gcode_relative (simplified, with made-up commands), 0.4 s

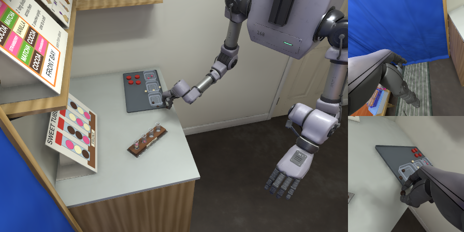R 295 -423 62, 0 0 -100, -13 -99 0, 2, tips 15 35 124, 22 61 125, 5 44 67, -12 41 59, -27 39 54. L 456 312 313, 0 0 -100, -100 0 0, 96, tips 15 12 123, 26 -105 124, 5 -106 125, -16 -106 122, -40 -102 103. Base. Camera 1023 394 1040, -50 -52 -70, -72 69 0

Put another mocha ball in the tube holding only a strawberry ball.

T1 G91 G1 X83.4 Y29.8 Z25.7 A0.0 B0.0 C0.0 S0.0
